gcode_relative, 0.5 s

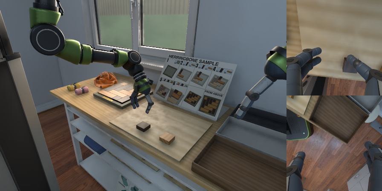R 658 -70 1062, 0 0 -100, 100 0 0, 126, tips 0 -75 146, 12 74 147, -12 74 147. L 326 324 854, -3 3 -100, 79 -61 -4, 56, tips 0 37 145, 12 -36 147, -12 -36 147. Base. Camera 384 -430 1269, -6 91 -42, 100 6 -1

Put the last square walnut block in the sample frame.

T2 G91 G1 X10.9 Y-53.1 Z-12.2 A-0.1 B-0.1 C0.0 S55.7
